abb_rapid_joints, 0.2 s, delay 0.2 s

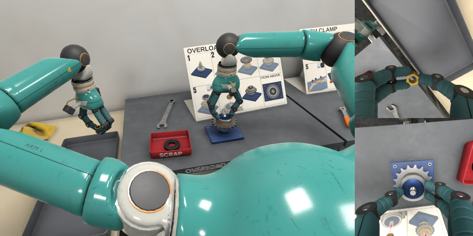R joints 134 52 -81 98 110 -91 -14, 485 -44 94, 0 0 -100, 1 100 0, 37, tips 0 -27 146, 12 26 147, -12 27 147. L joints 140 100 -96 105 -70 97 85, 462 383 113, 0 0 -100, 62 79 0, 10, tips 0 15 129, 12 -13 131, -12 -13 130. Torso joints 354. Base. Camera -152 200 515, 83 -10 -54, -16 -98 -7
T_ROB_R: MoveAbsJ [134.3,51.7,-81.0,97.7,110.2,-91.1,-13.9], vmax, fine, tool0;
T_ROB_R: g_MoveTo 36.6;
T_ROB_R: Set_thumb [0.0,-27.1,145.9];
T_ROB_R: Set_index [11.5,26.5,147.2];
T_ROB_R: Set_middle [-11.5,26.8,147.0];
T_ROB_L: MoveAbsJ [139.7,100.5,-95.7,104.8,-70.2,96.7,84.9], vmax, fine, tool0;
T_ROB_L: g_MoveTo 10.3;
T_ROB_L: Set_thumb [0.0,14.7,129.0];
T_ROB_L: Set_index [11.5,-12.8,131.0];
T_ROB_L: Set_middle [-11.5,-12.6,129.8];
Set_torso [354.0];
Set_base [0.0,0.0,0.0];

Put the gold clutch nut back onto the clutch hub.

T_ROB_R: MoveAbsJ [134.6,51.8,-80.8,97.6,110.5,-91.5,-13.8], vmax, fine, tool0;
T_ROB_R: g_MoveTo 22.0;
T_ROB_R: Set_thumb [0.0,-22.1,143.4];
T_ROB_R: Set_index [11.5,23.5,145.2];
T_ROB_R: Set_middle [-11.5,23.3,145.0];
T_ROB_L: MoveAbsJ [139.5,97.6,-94.6,107.0,-69.2,95.7,89.9], vmax, fine, tool0;
T_ROB_L: g_MoveTo 0.0;
T_ROB_L: Set_thumb [0.0,11.4,126.8];
T_ROB_L: Set_index [11.5,-10.8,130.3];
T_ROB_L: Set_middle [-11.5,-8.6,128.0];
Set_base [0.0,0.1,0.0];
